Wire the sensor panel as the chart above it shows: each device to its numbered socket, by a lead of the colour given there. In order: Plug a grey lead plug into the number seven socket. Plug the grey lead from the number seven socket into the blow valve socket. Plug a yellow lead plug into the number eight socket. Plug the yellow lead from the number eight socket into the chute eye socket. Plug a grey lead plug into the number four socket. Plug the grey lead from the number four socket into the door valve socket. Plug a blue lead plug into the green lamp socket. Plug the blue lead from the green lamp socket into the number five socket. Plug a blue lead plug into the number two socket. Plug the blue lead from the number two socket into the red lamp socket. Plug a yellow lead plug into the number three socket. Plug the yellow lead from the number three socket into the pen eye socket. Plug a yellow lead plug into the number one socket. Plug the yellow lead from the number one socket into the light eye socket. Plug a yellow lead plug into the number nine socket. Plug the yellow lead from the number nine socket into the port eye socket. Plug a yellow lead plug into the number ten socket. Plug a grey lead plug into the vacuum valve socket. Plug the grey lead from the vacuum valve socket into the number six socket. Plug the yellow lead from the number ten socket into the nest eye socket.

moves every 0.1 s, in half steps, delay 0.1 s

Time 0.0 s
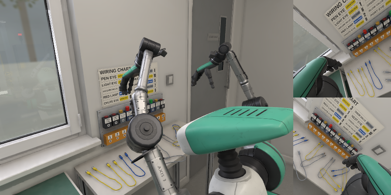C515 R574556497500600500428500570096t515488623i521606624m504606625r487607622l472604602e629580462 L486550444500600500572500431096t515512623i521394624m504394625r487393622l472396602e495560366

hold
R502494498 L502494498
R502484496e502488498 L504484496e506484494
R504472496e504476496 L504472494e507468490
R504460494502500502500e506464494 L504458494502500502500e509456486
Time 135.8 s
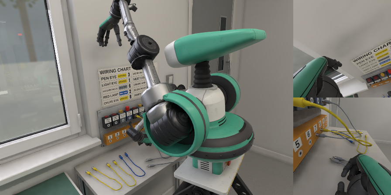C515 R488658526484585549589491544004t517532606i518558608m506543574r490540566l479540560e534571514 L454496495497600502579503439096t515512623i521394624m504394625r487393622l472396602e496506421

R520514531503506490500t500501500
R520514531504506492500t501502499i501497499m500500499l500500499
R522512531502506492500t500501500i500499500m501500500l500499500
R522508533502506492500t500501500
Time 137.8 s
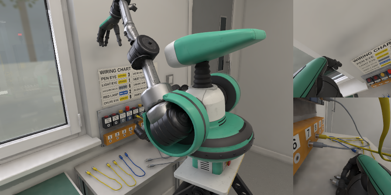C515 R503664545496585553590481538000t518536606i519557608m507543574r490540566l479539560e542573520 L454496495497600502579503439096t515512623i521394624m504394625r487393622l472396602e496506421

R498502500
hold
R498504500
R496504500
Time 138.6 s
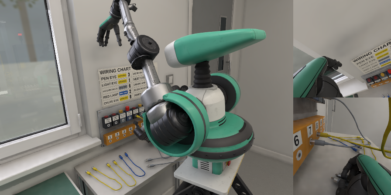C515 R502665545496585553590481538000t518536606i519557608m507543574r490540566l479539560e541574519 L454496495497600502579503439096t515512623i521394624m504394625r487393622l472396602e496506421

R500504500
R500504500
hold
R500502500
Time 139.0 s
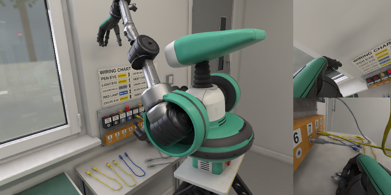C515 R502666545496585553590481538000t518536606i519557608m507543574r490540566l479539560e541575518 L454496495497600502579503439096t515512623i521394624m504394625r487393622l472396602e496506421

R500504500
R500506500
R500498500
R500498500
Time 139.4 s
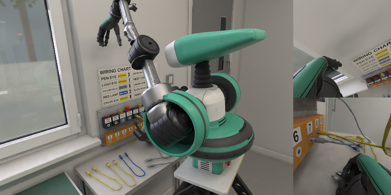C515 R502667545496585553591481538000t518536606i519558607m506543574r490540566l479539560e541576518 L454496495497600502579503439096t515512623i521394624m504394625r487393622l472396602e496506421

hold
hold
hold
hold
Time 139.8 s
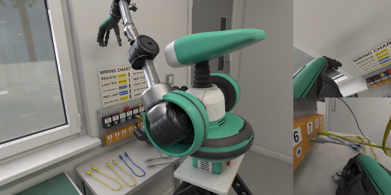C515 R502666545496585553590481538000t518536606i519558608m506543574r490540566l479539560e541575518 L454496495497600502579503439096t515512623i521394624m504394625r487393622l472396602e496506421

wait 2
R500500498
R500502498
R498502496
R496504494
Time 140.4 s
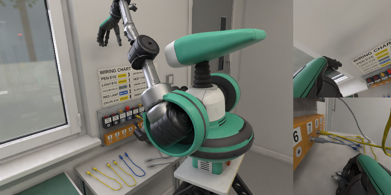C515 R502666545496585553591481538000t518536606i519558608m506543574r490540566l479539560e541576518 L454496495497600502579503439096t515512623i521394624m504394625r487393622l472396602e496506421

R496504494
R494504492i500499501
R500500502
R504502504
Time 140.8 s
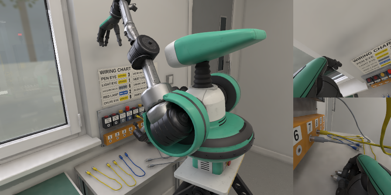C515 R501667544496585553591481538000t518536607i519558607m506543574r490540566l479539560e540576518 L455496495497600502579503439096t515512623i521394624m504394625r487393622l472396602e496506421

hold
hold
Ri499498500
R500502500t499501500
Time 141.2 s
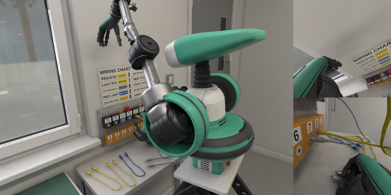C515 R501667545495585553590481538000t518536606i519558608m506543574r490540566l479539560e540576518 L454496495497600502579503439096t515512623i521394624m504394625r487393622l472396602e496506421

hold
hold
R498502498i500498499
R496502494t500502500
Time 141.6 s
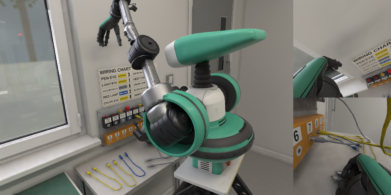C515 R501666545496585553591481538000t518536607i518558609m506543574r490540566l479539560e540576518 L454496495497600502579503439096t515512623i521394624m504394625r487393622l472396602e496506421

R494502492
R493502490t500502499
R493502490
R493502490i500498499
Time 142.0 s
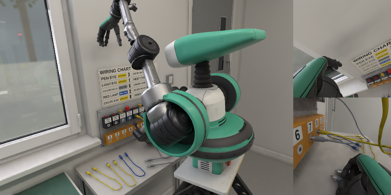C515 R500666543496585553591481538000t517536607i518558608m506543574r490540566l479539560e539576517 L454496495497600502579503439096t515512623i521394624m504394625r487393622l472396602e496506421

R493502490
R493502490
R491502487t500499500
R493502488i499500501
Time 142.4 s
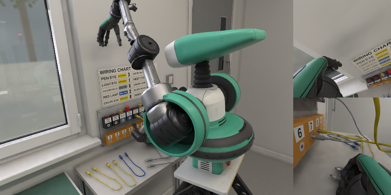C515 R499666541496585553591481538000t517537606i519556607m507543574r490540566l479539560e538576516 L454496495497600502579503439096t515512623i521394624m504394625r487393622l472396602e496506421

R493502490
R495502490i499501501
R495502490i499501501
R492500492
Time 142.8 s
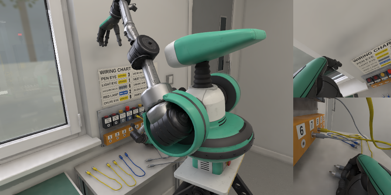C515 R497667539496585553590481538000t517536606i519556608m507543574r490540566l479539560e537577515 L454496495497600502579503439096t515512623i521394624m504394625r487393622l472396602e496506421

R492500492i500501500
R494500492
R496498494
R498498496
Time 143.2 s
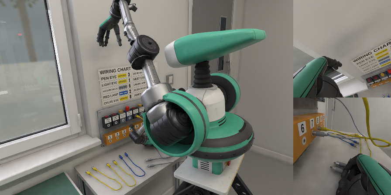C515 R496667537496585553590481538000t517536606i518557608m506543574r490540566l479539560e536578514 L454496495497600502579503439096t515512623i521394624m504394625r487393622l472396602e496506421

hold
hold
hold
hold
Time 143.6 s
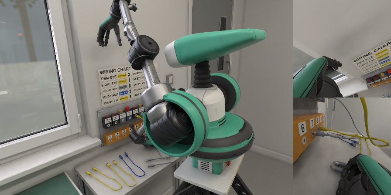C515 R495667537496585553590481538000t517536606i519557608m506543574r490540566l479539560e535578513 L454496495497600502579503439096t515512623i521394624m504394625r487393622l472396602e496506421

Rt500499500i500501500
R500496500t500495500i499505500
R500492502
R500490502
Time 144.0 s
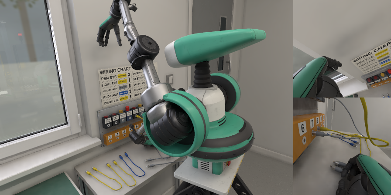C515 R495667537496585553590481538001t517535606i518559608m506543574r490540566l479539560e535578513 L454496495497600502579503439096t515512623i521394624m504394625r487393622l472396602e496506421

R502490500
R502494500
R502498504
R506500506502500500500
